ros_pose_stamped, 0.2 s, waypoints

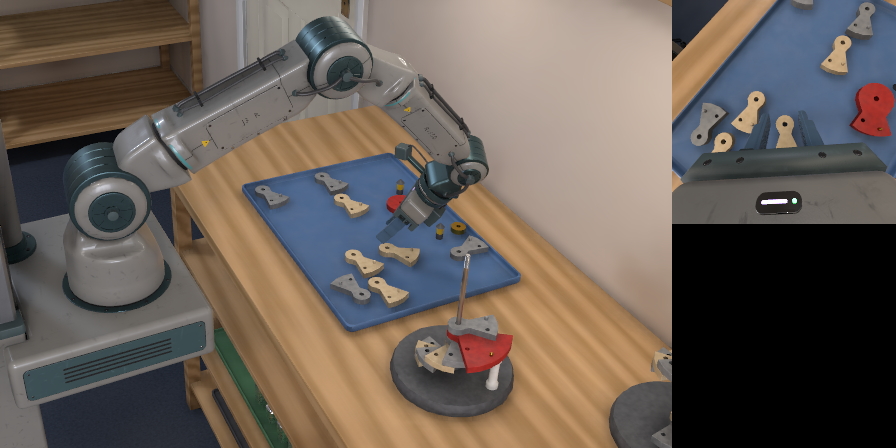R 583 52 59, -36 45 -82, 78 63 0, 40. Base. Camera -186 -1152 1024, 40 73 -56, 89 -46 3
pose: {position: {x: 0.5826, y: 0.0524, z: 0.0587}, orientation: {x: -0.410, y: -0.861, z: -0.131, w: 0.272}}
gripper: {position: 0.0399}
base: {forward: 0.0000, left: 0.0000, turn_left: 0.000}

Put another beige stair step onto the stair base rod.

pose: {position: {x: 0.5828, y: 0.0524, z: 0.0363}, orientation: {x: -0.410, y: -0.861, z: -0.131, w: 0.272}}
base: {forward: 0.0001, left: 0.0000, turn_left: -0.001}
